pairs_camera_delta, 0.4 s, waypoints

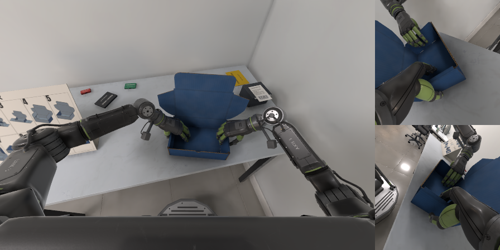R 178 76 653, -12 56 82, -99 -14 -5, 28, tips 23 30 122, 23 72 128, 2 75 128, -16 69 123, -29 75 109. L -62 66 684, -4 56 83, -100 -4 -2, 68, tips 9 -27 126, 21 -108 123, 5 -110 126, -13 -109 121, -29 -105 102. Base. Head 0 55. Camera 1418, 0 -57 -82

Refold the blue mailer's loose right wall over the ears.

R: position x=+0 y=+0 z=+0 rotation rx=+0.0 ry=+0.0 rz=+0.1 grip=-19 thumb thumb_x=-1 thumb_y=+1 thumb_z=+0 index index_x=-2 index_y=-20 index_z=-4 middle middle_x=+3 middle_y=-21 middle_z=-4 ring ring_x=+4 ring_y=-16 ring_z=-5 little little_x=+0 little_y=+0 little_z=+0 | L: position x=-4 y=+7 z=+5 rotation rx=-0.6 ry=-1.5 rz=+1.2 grip=-3 thumb thumb_x=+0 thumb_y=+0 thumb_z=+0 index index_x=+0 index_y=-1 index_z=+0 middle middle_x=-1 middle_y=+5 middle_z=-2 ring ring_x=+0 ring_y=+0 ring_z=+0 little little_x=+0 little_y=-1 little_z=-1 | base forward=+0 left=+0 turn_left=+0.0
